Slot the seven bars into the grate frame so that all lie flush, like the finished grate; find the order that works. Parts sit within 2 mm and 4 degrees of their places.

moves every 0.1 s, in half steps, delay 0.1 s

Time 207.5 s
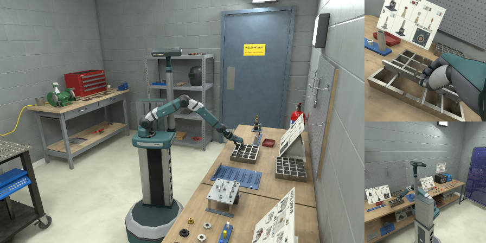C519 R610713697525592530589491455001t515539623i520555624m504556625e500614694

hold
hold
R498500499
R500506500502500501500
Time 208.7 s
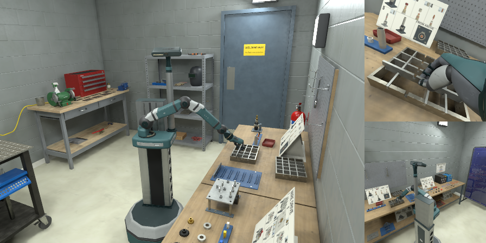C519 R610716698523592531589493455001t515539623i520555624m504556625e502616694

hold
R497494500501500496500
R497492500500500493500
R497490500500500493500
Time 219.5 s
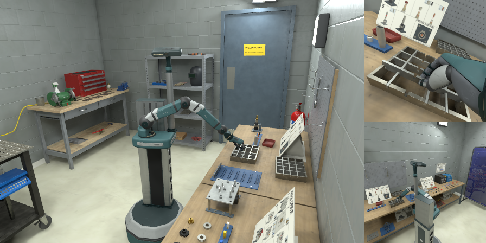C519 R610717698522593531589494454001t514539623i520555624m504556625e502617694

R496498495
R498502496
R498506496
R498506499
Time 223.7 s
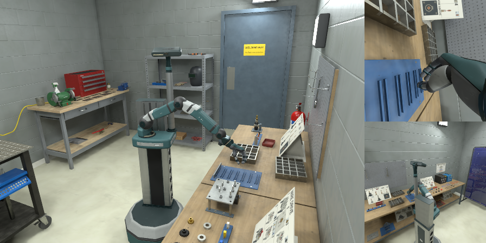C519 R594706620510586451599498517013t515533625i521561625m504561626e493611668

R495500486496498502500
R498498496498500499500
hold
R500500500
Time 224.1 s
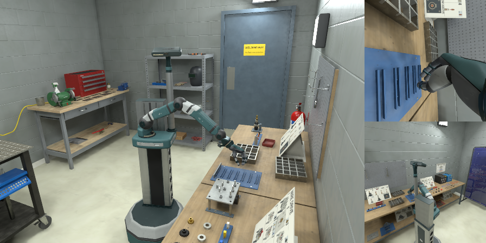C519 R593706617510585448598500519013t515533625i521561625m504561626e493612667

hold
hold
hold
R500500503
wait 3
B498500498
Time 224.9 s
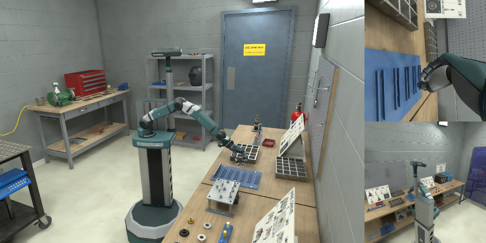C519 R593706617510585448598500519013t515533625i521561625m504561626e493612667

B491500492
B481500484
B471501475
R499498502 B462501467
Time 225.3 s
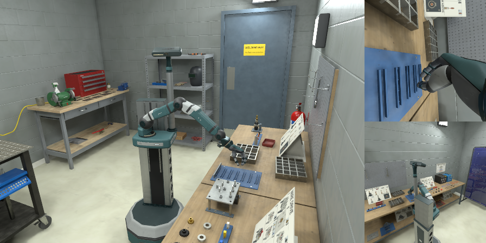C519 R592706617509585448599500516013t515533625i521561625m504561626e492612669

R497498498 B454502460
B447502454
R500500500 B441503450
R500500500 B437503446
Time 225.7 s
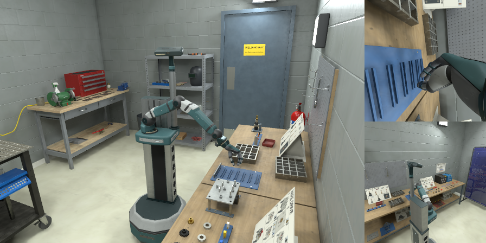C519 R584706617503585447600500504013t515533625i521561625m504561626e491611680

B433504442
B432504441
B432504442
B433504443
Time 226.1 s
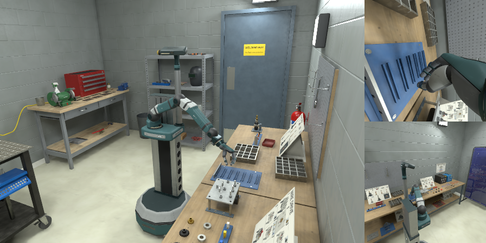C519 R572706619493585447599500487013t515533625i521561625m504561626e492612697

B435503445
B440503449
B446503453
B453502459
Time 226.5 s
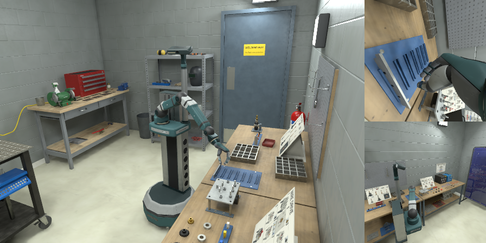C519 R562706623485585449596500471013t515533625i521561625m504561626e497612714

B460502468
R502500501 B469501474
B479501483
R501500498 B489501491
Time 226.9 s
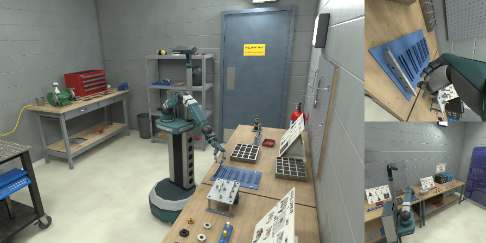C519 R556706627479585451592500460013t515533625i521561625m504561626e501611724

hold
hold
hold
R499500502
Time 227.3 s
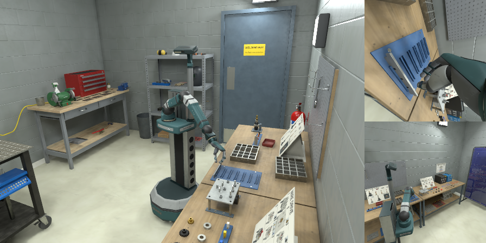C519 R557706628479585451591500459013t515533625i521561625m504561626e502612725

hold
hold
hold
hold
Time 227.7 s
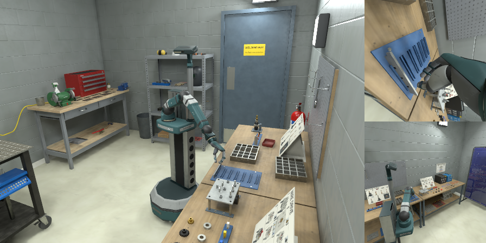C519 R556706627479585451591500459013t515533625i521561625m504561626e502612725

hold
R499520502 B500500500
R499542502
R500556500
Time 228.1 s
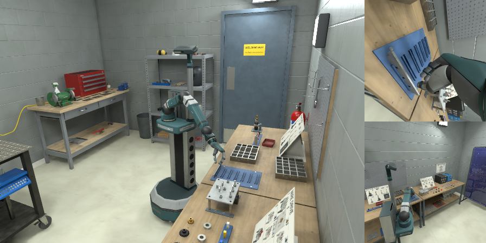C519 R556709628478585451591500459013t515533625i521561625m504561626e502612725

R500558500
R499546502501502498500
R499530502
R500514500500500500500
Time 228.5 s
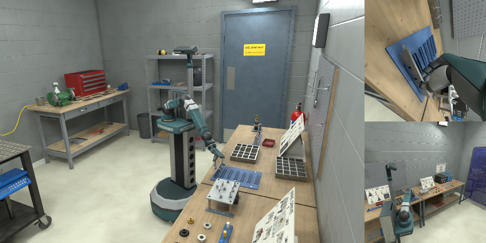C519 R556720628478585452591500458013t515533625i521561625m504561626e503619722

hold
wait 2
R499498502t500506500i500495500m500494500
hold
Rt500506500i500495500m500494500
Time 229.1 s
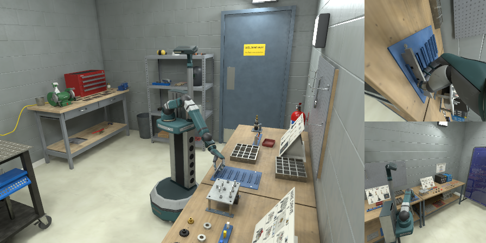C519 R556721628478585452591500459011t515534625i521560625m504560626e504620721

Rt500506500i500494500
Rt500501499i500496500m500499499
Rt501508497i500496498m500496498
Rt501515494i499492496m500494497
